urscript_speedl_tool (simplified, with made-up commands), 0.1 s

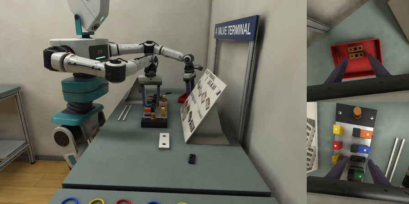R -18 382 1107, 0 100 0, -100 0 7, 72. L 265 411 1367, 10 99 -1, -49 5 -87, 72. Base. Camera 454, 0 32 95, 100 1 0

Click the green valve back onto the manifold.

right: speedl(in_tool([0.094, -0.001, -0.142, 0.00, 0.00, 0.00]), a=5)
right: rq_move(111)
left: speedl(in_tool([-0.183, 0.108, -0.094, -0.04, -0.11, 0.96]), a=5)
left: rq_move(111)
set_base([0.000, 0.000, 0.00])
